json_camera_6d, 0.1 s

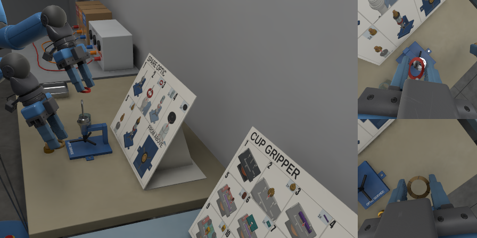R -332 57 1203, 40 85 33, -15 42 -89, 45. L -290 -104 1357, 40 91 12, -56 35 -75, 33. Base. Camera 702, 2 -91 -42
{"right": {"position": [-0.332, 0.057, 1.203], "rotation": [0.904, -0.310, -0.296, -0.149, 0.421, -0.895], "gripper": 0.045}, "left": {"position": [-0.290, -0.104, 1.357], "rotation": [0.726, -0.229, -0.649, -0.561, 0.347, -0.751], "gripper": 0.033}, "base": [0.000, 0.000, 0.000]}

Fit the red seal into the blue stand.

{"right": {"position": [-0.331, 0.057, 1.203], "rotation": [0.904, -0.310, -0.296, -0.148, 0.422, -0.895], "gripper": 0.035}, "left": {"position": [-0.296, -0.084, 1.349], "rotation": [0.707, -0.222, -0.671, -0.592, 0.333, -0.734], "gripper": 0.031}, "base": [0.000, 0.000, 0.000]}
